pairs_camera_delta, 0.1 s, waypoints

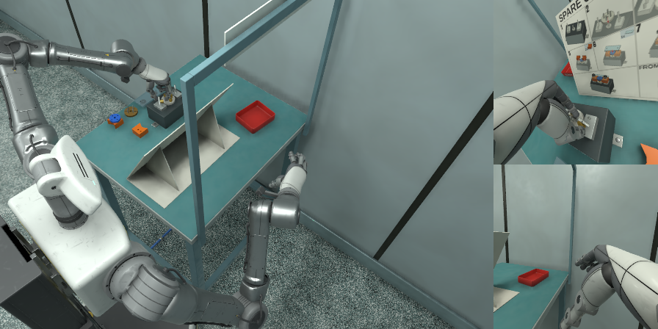R 115 17 1312, -24 -13 96, 64 -77 5, 104, tips 9 -10 133, 25 112 135, 7 113 135, -11 113 131. L -332 -259 1560, -5 60 80, -99 8 -11, 10, tips 15 -32 134, 17 -69 136, 7 -47 80, -11 -43 71. Base. Camera 1220, 5 -60 -80

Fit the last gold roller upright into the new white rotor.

R: position x=+0 y=+0 z=-1 thumb thumb_x=+0 thumb_y=+0 thumb_z=+0 index index_x=+0 index_y=+0 index_z=+0 ring ring_x=+0 ring_y=+0 ring_z=+0 | L: position x=-1 y=+7 z=+8 rotation rx=+0.1 ry=+0.0 rz=-0.1 grip=+1 thumb thumb_x=+0 thumb_y=+1 thumb_z=+0 index index_x=+0 index_y=+0 index_z=+0 middle middle_x=+0 middle_y=+0 middle_z=+0 ring ring_x=+0 ring_y=+0 ring_z=+0 | base forward=+0 left=+0 turn_left=+0.0
